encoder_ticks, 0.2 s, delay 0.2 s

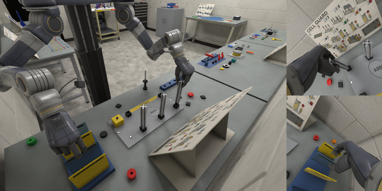R joints 66 61 -79 92 47 -66 22, 553 -320 158, -1 0 -100, 100 0 -1, 34, tips 15 22 124, 23 71 126, 6 71 125, -10 40 66, -21 40 59. L joints 43 42 -53 98 25 -85 19, 553 223 176, 1 -1 -100, -100 2 -1, 5, tips 17 -32 124, 16 -59 125, 7 -45 63, -10 -43 56, -22 -42 51. Torso joints 630. Base. Camera 875 -306 568, -60 50 -63, 64 77 0
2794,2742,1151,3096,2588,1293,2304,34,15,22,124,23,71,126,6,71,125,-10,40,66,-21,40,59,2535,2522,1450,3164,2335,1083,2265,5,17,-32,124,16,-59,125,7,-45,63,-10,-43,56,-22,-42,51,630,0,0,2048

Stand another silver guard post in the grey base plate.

2794,2742,1151,3096,2588,1293,2304,34,15,22,124,23,72,126,6,71,125,-10,40,66,-21,40,59,2540,2505,1443,3158,2324,1101,2258,0,21,-68,106,23,-24,105,7,-45,63,-10,-43,56,-21,-41,51,630,0,0,2048
